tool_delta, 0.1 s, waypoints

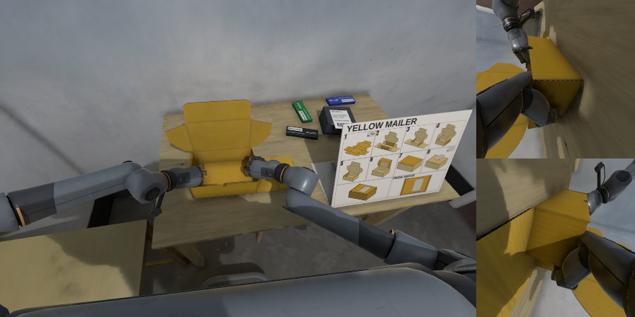R 63 612 430, -14 47 87, -99 -2 -15, 0, tips 16 42 107, 25 56 108, 6 45 63, -14 43 57. L -165 634 376, -9 76 64, -99 0 -14, 4, tips 14 -36 122, 24 -56 122, 6 -57 122, -14 -58 120. Base. Head -6 54. Camera 664, 0 81 59, 100 0 0

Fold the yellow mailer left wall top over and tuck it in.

R506501502500499498500t506519487i499483488m500500501r500500500 L511502517501497501497t506477491i499508497m500504500r500503499 B500500500 E503500
